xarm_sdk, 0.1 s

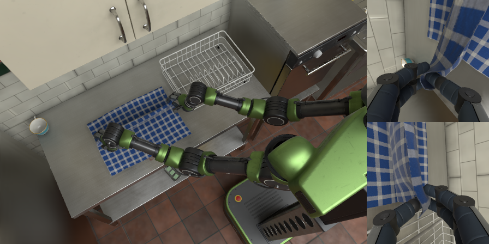R 667 318 1051, 74 35 -58, 61 3 80, 0, tips 0 -6 145, 12 2 147, -12 2 147. L 670 705 1049, 71 33 -62, -64 -5 -77, 0, tips 0 5 145, 12 -6 148, -12 -5 147. Camera 12 596 2360, 36 -19 -91, -51 -86 -3
right.set_servo_cartesian([666.6, 318.3, 1050.8, 125.9, -10.9, 107.4])
right.set_gripper_position(0)
right.move_thumb(0.0, -5.6, 144.6)
right.move_index(11.5, 1.7, 147.3)
right.move_middle(-11.5, 1.8, 146.7)
left.set_servo_cartesian([670.0, 705.3, 1049.1, -128.9, 10.5, -73.3])
left.set_gripper_position(0)
left.move_thumb(0.0, 4.9, 145.3)
left.move_index(11.5, -6.0, 147.6)
left.move_middle(-11.5, -5.3, 147.3)

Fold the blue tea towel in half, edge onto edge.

right.set_servo_cartesian([709.6, 317.3, 1101.3, 120.3, -11.3, 113.5])
right.move_thumb(0.0, 14.7, 133.4)
right.move_index(11.5, -15.4, 137.7)
right.move_middle(-11.5, -16.2, 137.7)
left.set_servo_cartesian([714.9, 705.3, 1100.1, -123.5, 9.6, -69.3])
left.move_thumb(0.0, -17.8, 132.8)
left.move_index(11.5, 12.9, 137.9)
left.move_middle(-11.5, 13.0, 138.0)
